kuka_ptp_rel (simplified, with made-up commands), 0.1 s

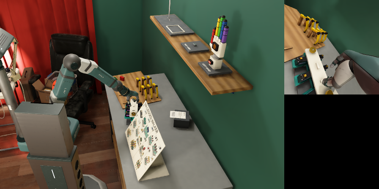R joints 57 19 119 1 -3, 363 -441 151, 0 -7 -100, 58 -81 6, 26, tips 15 19 125, 15 75 125, 6 44 74. Torso joints 602. Base. Camera -1068 -619 1258, 81 7 -58, 8 -100 0

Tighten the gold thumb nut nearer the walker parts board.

PTP_REL {A1 -1.03, A2 0.60, A3 -0.98, A4 0.16, A5 -3.19}
GRIP(26.0)
